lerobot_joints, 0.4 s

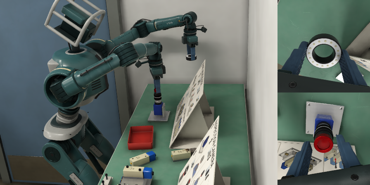R joints 117 -9 -106 83 -60 76 62, 374 126 980, 0 0 -100, -37 93 0, 44. L joints 112 56 -98 74 -81 103 -137, 510 401 1054, 0 0 -100, 41 -91 0, 55. Torso joints 346. Base. Camera 784 -1622 1740, -26 88 -40, 97 24 -9
{"right_j1.pos": 116.9, "right_j2.pos": -8.6, "right_j3.pos": -105.9, "right_j4.pos": 82.6, "right_j5.pos": -60.1, "right_j6.pos": 75.5, "right_j7.pos": 62.0, "right_grip.pos": 40, "left_j1.pos": 112.4, "left_j2.pos": 55.9, "left_j3.pos": -98.5, "left_j4.pos": 74.1, "left_j5.pos": -80.8, "left_j6.pos": 103.1, "left_j7.pos": -137.1, "left_grip.pos": 50, "t1.pos": 346.0, "forward.pos": 0.0, "left.pos": 0.0, "turn_left.pos": 0.0}

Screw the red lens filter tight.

{"right_j1.pos": 111.6, "right_j2.pos": -7.4, "right_j3.pos": -100.5, "right_j4.pos": 82.7, "right_j5.pos": -66.8, "right_j6.pos": 80.3, "right_j7.pos": 10.0, "right_grip.pos": 40, "left_j1.pos": 112.3, "left_j2.pos": 56.0, "left_j3.pos": -98.5, "left_j4.pos": 74.3, "left_j5.pos": -80.8, "left_j6.pos": 103.0, "left_j7.pos": -137.0, "left_grip.pos": 43, "t1.pos": 347.3, "forward.pos": 0.0, "left.pos": 0.0, "turn_left.pos": 0.0}
